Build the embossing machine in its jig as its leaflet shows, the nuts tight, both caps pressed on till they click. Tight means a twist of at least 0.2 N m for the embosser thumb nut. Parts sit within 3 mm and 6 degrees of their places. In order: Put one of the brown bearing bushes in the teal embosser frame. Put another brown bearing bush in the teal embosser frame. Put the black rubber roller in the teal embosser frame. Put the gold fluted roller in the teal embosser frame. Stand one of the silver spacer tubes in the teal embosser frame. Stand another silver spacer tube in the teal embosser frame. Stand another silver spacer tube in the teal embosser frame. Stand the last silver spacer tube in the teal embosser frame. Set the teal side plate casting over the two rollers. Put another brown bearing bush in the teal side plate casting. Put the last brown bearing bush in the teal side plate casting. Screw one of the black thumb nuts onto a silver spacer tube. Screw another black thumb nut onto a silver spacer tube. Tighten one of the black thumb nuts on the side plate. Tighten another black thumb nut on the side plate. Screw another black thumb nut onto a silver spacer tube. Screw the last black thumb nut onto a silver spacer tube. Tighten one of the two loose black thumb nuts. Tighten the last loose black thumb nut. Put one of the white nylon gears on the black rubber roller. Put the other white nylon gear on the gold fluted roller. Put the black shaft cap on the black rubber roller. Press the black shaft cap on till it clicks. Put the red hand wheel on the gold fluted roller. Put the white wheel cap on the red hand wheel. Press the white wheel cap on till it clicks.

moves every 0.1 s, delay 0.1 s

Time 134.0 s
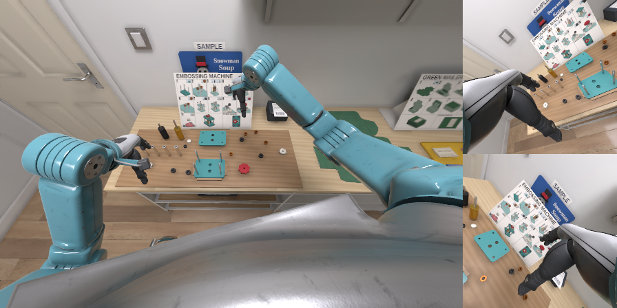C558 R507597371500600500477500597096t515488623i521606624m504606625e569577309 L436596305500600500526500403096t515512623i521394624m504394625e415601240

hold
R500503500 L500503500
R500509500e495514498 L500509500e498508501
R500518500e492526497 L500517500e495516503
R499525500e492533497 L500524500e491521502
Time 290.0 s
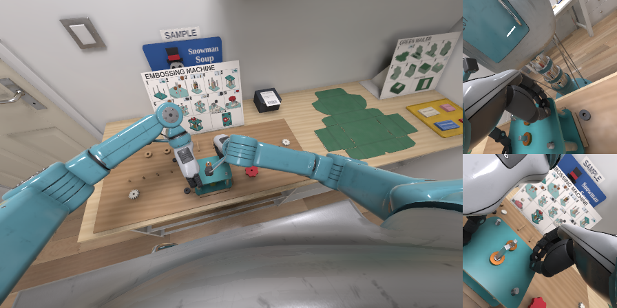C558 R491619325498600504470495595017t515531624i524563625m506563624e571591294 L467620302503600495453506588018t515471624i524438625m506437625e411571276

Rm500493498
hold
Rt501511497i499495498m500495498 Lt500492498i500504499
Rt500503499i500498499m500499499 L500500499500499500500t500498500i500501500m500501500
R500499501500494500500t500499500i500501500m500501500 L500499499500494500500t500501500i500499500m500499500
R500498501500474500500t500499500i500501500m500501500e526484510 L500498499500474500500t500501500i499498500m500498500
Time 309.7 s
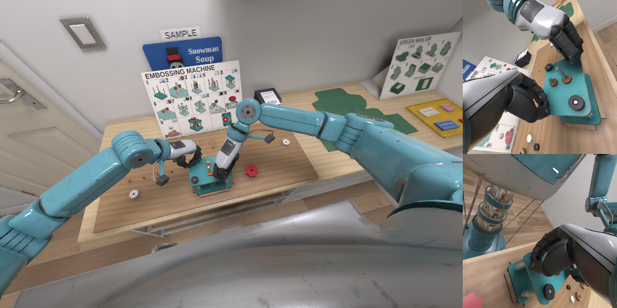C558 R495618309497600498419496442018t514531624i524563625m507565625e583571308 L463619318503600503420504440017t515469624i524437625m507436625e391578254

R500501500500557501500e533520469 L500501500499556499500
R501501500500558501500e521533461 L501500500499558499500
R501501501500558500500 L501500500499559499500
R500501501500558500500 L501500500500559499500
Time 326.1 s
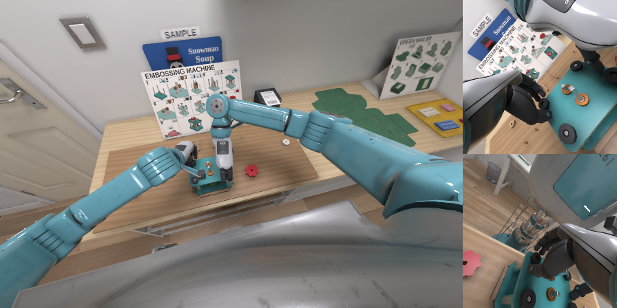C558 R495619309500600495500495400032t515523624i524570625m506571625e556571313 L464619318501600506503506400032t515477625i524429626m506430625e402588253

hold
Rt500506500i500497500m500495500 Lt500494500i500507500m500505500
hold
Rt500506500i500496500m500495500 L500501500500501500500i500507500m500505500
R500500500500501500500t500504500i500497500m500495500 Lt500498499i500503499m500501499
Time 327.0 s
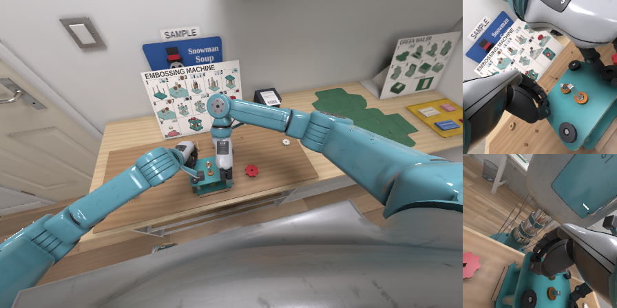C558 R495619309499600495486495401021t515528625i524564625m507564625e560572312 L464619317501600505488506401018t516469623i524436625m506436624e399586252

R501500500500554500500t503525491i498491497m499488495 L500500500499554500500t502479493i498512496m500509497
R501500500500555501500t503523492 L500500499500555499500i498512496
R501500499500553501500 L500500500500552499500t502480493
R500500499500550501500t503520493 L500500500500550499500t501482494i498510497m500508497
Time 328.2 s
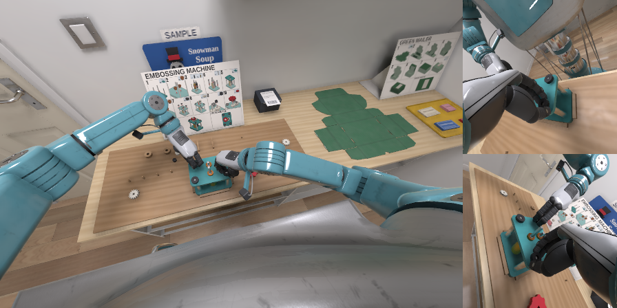C558 R495619309497600503436495577017t516531624i524563625m507563625e582596281 L463620319504600496435506576017t516470624i524438625m506437624e413562283

R500501500501559499500m499493498 L502500499500558501500e553484523
R500500500500555499500i499495499m499494498 L502500499500555501500e545481518
R499500501500550499500e436515466 L502500499500550501500
R500500500500534499500m500495498e452510466 L502500498500534501500t500483495m500504499
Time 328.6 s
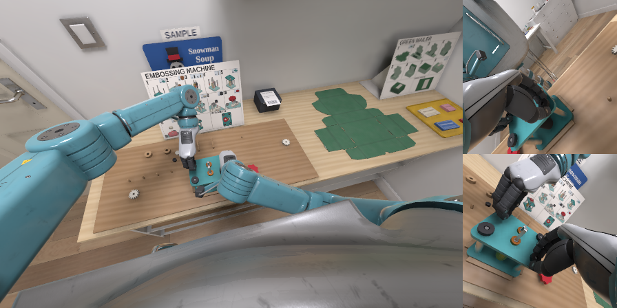C558 R495619309499600505509495600018t515529624i524563625m506562625e558605268 L464619319500600495506505600017t516470624i523437625m506438624e431555290

R501501500500516499500t501515496i499497499m500496498 L501500498500516501500
R501501500t501512497m500496498
R501500500500500499500t500509498i499498499m500498499 Lt499485495i499507498
Rt500510497m500497499 Li499506498m500503498
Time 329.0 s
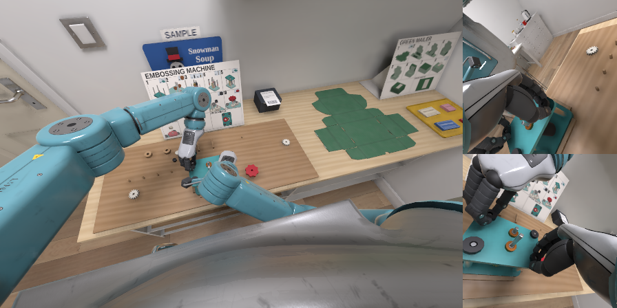C558 R495619308500600505523495597018t515530624i524563625m506562625e552606263 L464619319499600495520505598017t516470624i523438625m506437624e434554290

Rt500512497i499496499 Lt498486496m500503499
Rt500513496m500495498
R500500500500500500500 L500500500500500500500
hold
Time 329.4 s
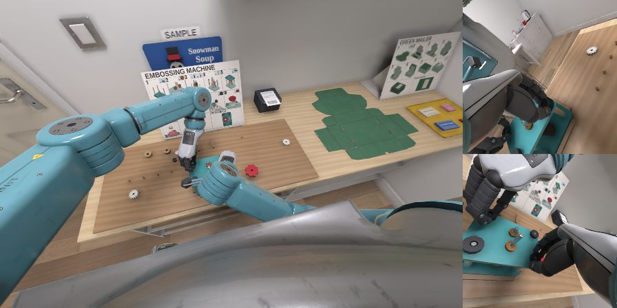C558 R495619308501600505523495597018t515530624i523564625m506563625e552606263 L464619319499600495520505598018t515470624i523437625m506437625e434554291

hold
L501500499
R500500500500500500500 L500500500
hold
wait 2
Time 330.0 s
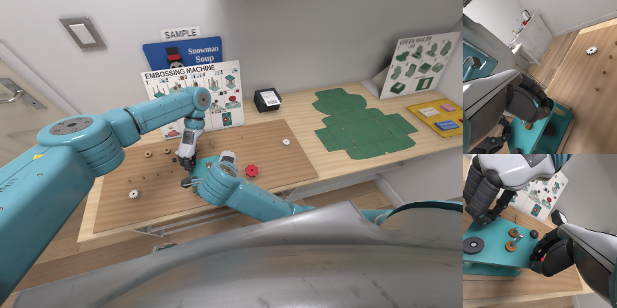C558 R495619308500600505523495597018t515530624i523564625m506563625e551606263 L464619319499600495520505598018t515469624i523437625m506436625e434554291

R500500500500499499500t500510497m500496498 L501500499t500489496i500505498
R501500501500495499500t500504499i500498499m500498499 L502500498500495501500t500495499i500502500m500502500
R501498501500475499500t500499500i500501500m500501500 L501498498500476501500t500501500i500499500m500499500
R501496501500455500500t500499500 L501496498500455500500
R501495500500443500500t500499500i500502500m500502500e560488526 L500496499500444500500t500501500i499498500m500497500e454508488
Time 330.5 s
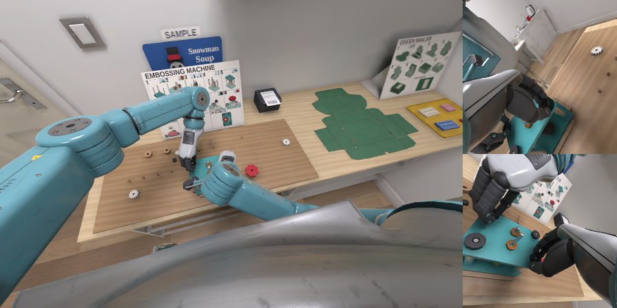C558 R495618309500600505500495600021t515528624i523564625m506563625e561606266 L464619318499600495498505600021t514472624i524436625m506436625e428556289

R501496500500441500500t499499500i500503500m500503500e562479533 L499496499500441500500t500500499i500497500m500497500e446508482
R501497500499440500500t499497499i500505500m500505500 L498497500500441499500t501502499i500495500m500495500e442509474
R500498499499440500500t500496500m500505501 L498498499500440499500t501503500
R501498499499441501500t500497500m500504500 L499498499500440499500t501504500i500497500
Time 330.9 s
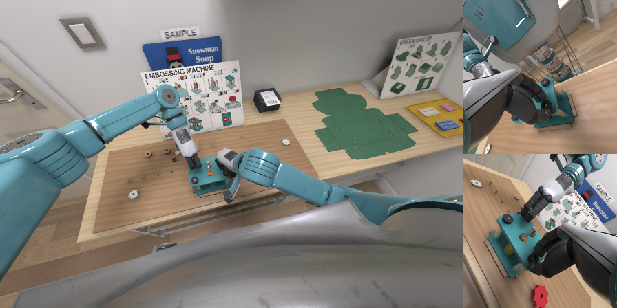C558 R495617309498600504426496567027t515526624i523568625m506567625e584595281 L464618318503600497425504566027t514474623i524432625m506432625e406560280

R501499500499442501500 L499499499500441499500t501502500i500498500e451505462
R501499501498445501500i500501501e508470535 L499500500500445499500t500501500
R500499501498448501500 L499500500500448499500
R499500500499451501500 L500501499500451499500
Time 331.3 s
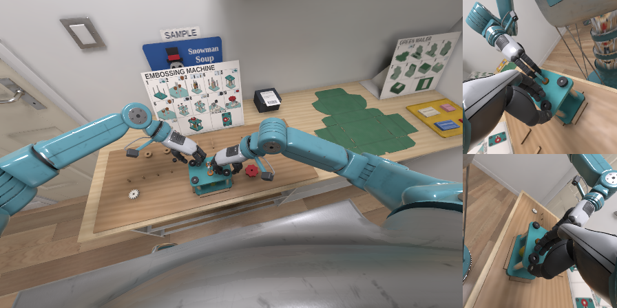C558 R495617309496600501400496494032t515524624i523570625m506570625e588583295 L463618318504600499400504492032t515477624i524430625m506430625e389560266

R499500500499453501500 L501500498501454499500m500499500e487516474
R499501500499453500500 L502501498501455499500e500537471
R499501500499450500500 L501502500501450499500e511546474
R500502500500446500500 L500502501501446500500
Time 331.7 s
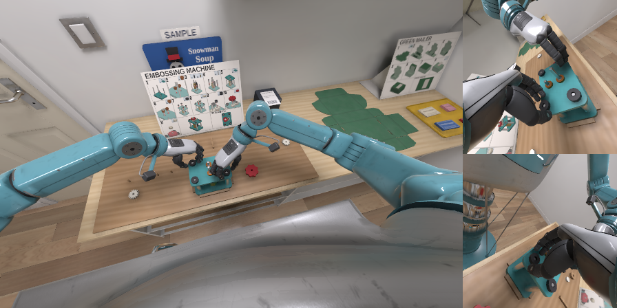C558 R495617309496600497426495433032t515523624i523571626m506570625e576578305 L464618317504600502427504432032t515477624i524430625m506430625e387572256

R500504500500444500500 L500503501501443500500
R499504500500445499500e449481518 L500504501501443500500
R499503500500462499500e466482513 L501503500501461500500
L500500500501483501500
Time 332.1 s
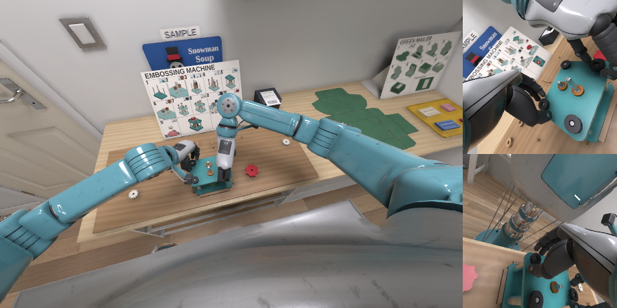C558 R495619308499600495493495400032t515523624i523571626m506570625e557572312 L464619317502600505495505400032t515477624i524430625m506429625e400585254

L500500500
R500500500500500500500
L500501500
hold
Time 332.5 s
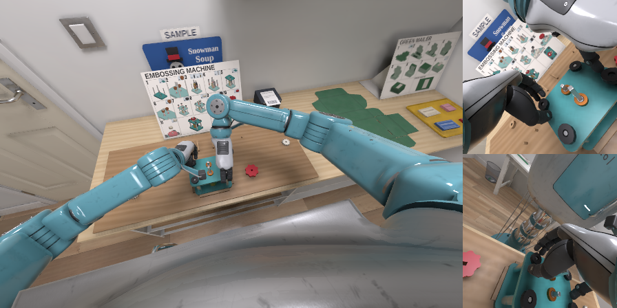C558 R495619309500600495500495400032t515523624i523571626m506570625e557571313 L464619318501600506502506400032t515477624i524430625m506429625e401586255

Rt500505500i500494499m500496500 Lt500497500i500504500m500504500
hold
Rt500505500i500494500m500496500 L500500500500501500500t500497500i500504500m500504500
R500500500500501500500t500504500i500496500m500496500 Lt500497500i500504500m500504500
Rt500500499i500501500m501500500 Li500504500m500504500
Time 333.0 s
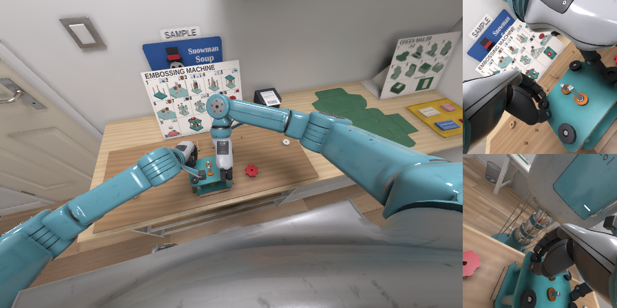C558 R495619309500600495500495400023t515528624i523564625m506566625e557571313 L464619318501600506501506400025t515474624i524434625m506434625e401586254

R500500500500501500500t501507498i500499499m500498499 L500500500500501500500t500497500
R500500500500511500500t502517495i499494498m500494497 L500500500500511500500t500497501i500499500m501499500
R501500500500533500500t503527490i498488496m499489495 L500501499499533500500t500500501
R501500499500549500500t503529488i498487495m499487494 L500501499499549500500t501491498i499506498m500505498
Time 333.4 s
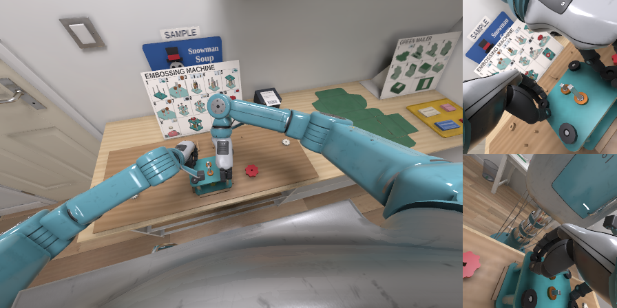C558 R495619309499600495487495401018t515531624i523563625m506564624e562573311 L464619318501600505490505401022t515472624i524435625m506435625e396583254

R501500499500554500500t503528489i498486495m500487495 L499500499500554500500t502480493i498512497m499512496
R500499499500553500500t503526490i498487496m500488496 L499500500500553499500t502476491i498513496m499514495
R500499499500550501500t503524490i498488496m500489496 L499499500500550499500t501480492m500512495e488465518
R500500499500547501500t503523491i498489496m500490496 L499499501500548499500t501481494i499511497m500512496
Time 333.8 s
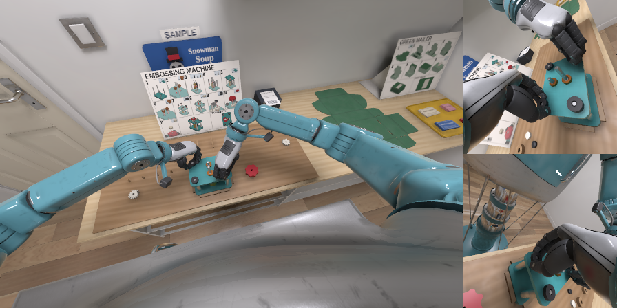C558 R495619309497600497423496436016t514532623i523563625m506564624e581577304 L463620318503600503425504434017t516469624i523438625m506436625e387569257

R500500500500548501500t503520493i499490497m500491497 L499499501499548499500t500483494i499510497m500511496
R500500499500549500500t503518494i499491497m500492497 L500499501499549499500t500484495m499510497
R500500499500551500500t503516495i499492498 L500499501500552499500t499486496i499508498m499509497
R500501499500554500500t502515495m500493497 L501499501500555500500t499488496i499507498m500508497
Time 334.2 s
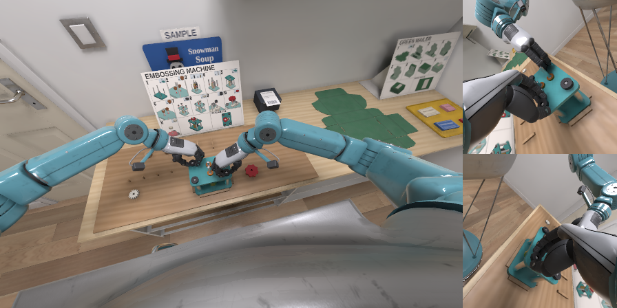C558 R495619309496600501400496499017t515532623i524563625m506564625e591582294 L463620318505600499400505497017t516470624i524438625m506437625e394565268

R499500500500557501500t502514496i498493498 L501499501500558500500t499489497i499506498m500507497
R499500500500559501500m500494498 L502499501500559500500t499491498i499505499m500506498e551486540
R499500501500559500500 L502499501500558501500t498491498i499504499m500505498
R500500501500559500500 L501499501500558501500
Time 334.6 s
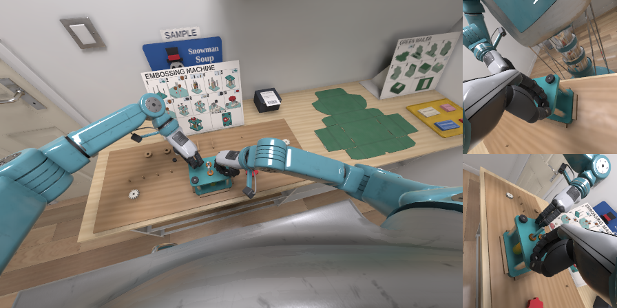C558 R495619309496600504430495572018t515531624i524563625m506564624e581596280 L463620318504600496429506570018t516471624i524439625m506437625e413560283

R500500501500557499500 L502500500500557501500t498492498i499503499e554485522
R500501501500554499500 L502500500500554501500m500504499
R500500501500548499500e442513471 L502499500500547501500t498493498i500502499m500503499
R500500500500530499500t502516495i499494498m500496498e460508475 L502499500500530501500
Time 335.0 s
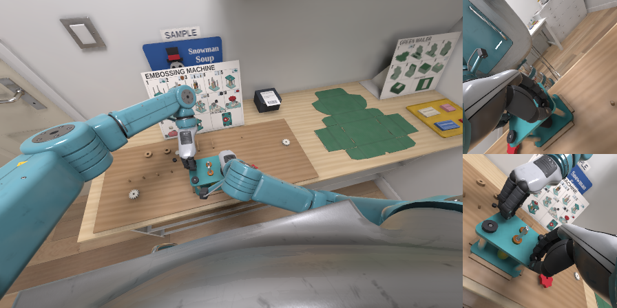C558 R495619309499600505501495600018t515530624i523562625m506563624e558605268 L464620319501600495499505600019t516472624i523439625m507437625e431556290

R501501500500512498500i499495498
L502500500500503501500t498492498
Lt498490497i499503499m499504498
Rt502517494i499493498
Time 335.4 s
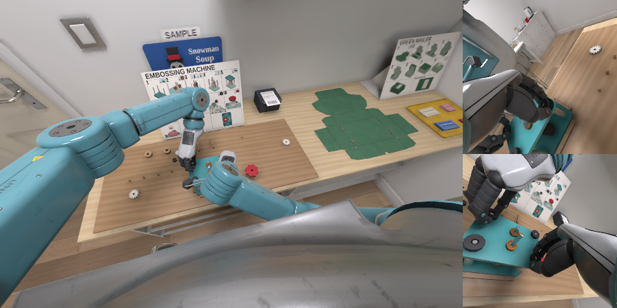C558 R496619309501600505519495598018t515530624i524563624m507563624e553606265 L464620319499600494517506598019t516472624i524438625m507437625e434555290

Rt502518494i499492498m499495498 Lt498489497i499505499m499506498
R500500500500500500500t502519494 L501500500500500500500m500506498
hold
Lt497489497
L501500500
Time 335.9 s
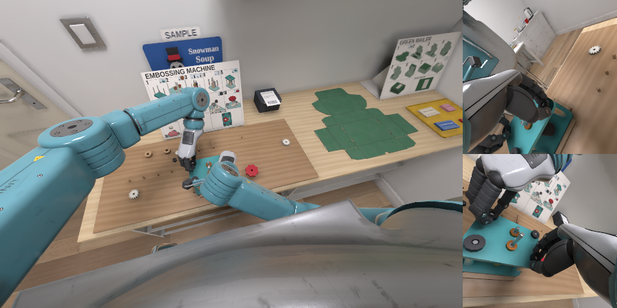C558 R495619308500600505520495598017t515531624i524563625m506563624e553606265 L464620319500600494517506598018t516471624i524439625m506437625e433555290

Rt501512497i499495499m500496499 Lt498493498i500503499m500504499
R501501501500499499500t500503500i500499500m500499500 L502500499t500498500i500501500m500501500
R501500501500492499500t500499500i500501500m500501500 L502499499501492501500t501501500i500499500m500499500
R501498500499471499500t500499500i500502500m500502500 L502497499501472501500t500501500i500498500m500499500e482497499
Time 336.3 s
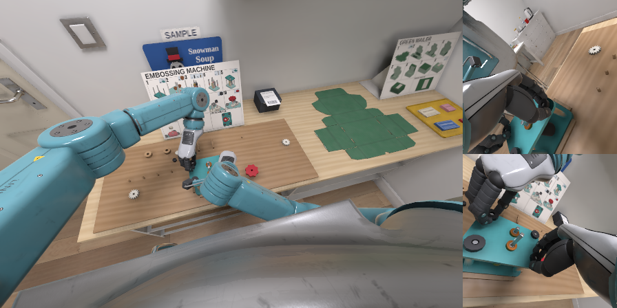C558 R495619309500600506519494598019t515529624i524563625m506563624e554606265 L464620319499600494516506599020t516472624i524438625m507437626e433556290

R501497500499452499500t500499499i500503500m500503500 L501496500500453501500t500501500i500497500m500498500
R501496500500443499500t500499499i500503500m500503500e561484527 L499496500500444501500t500502500i500497500m500497500e453503488
R501497500500441500500t500498499i500504500m500503500e561476533 L499497500500442500500t500505500i499493500m500494500e445510480
R500498499499440500500t500497500 L498497499500441499500t499505500i500494500
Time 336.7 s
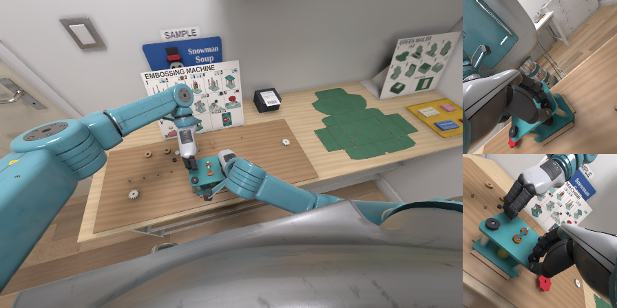C558 R495618309498600505455494589024t516527624i524566625m506566624e576601275 L464618319501600496453504588025t516475625i524435625m507434626e415557286

R500499499499441500500m500502500 L498498499499441499500t499502500i500496500
R501499500499441500500i500501500m500502500 L499498500500441499500t499499500
R501499500499443500500i500501500 L500499500500443499500e454503463
R501499501499446501500t500499500i500501500 L499500499500446499500
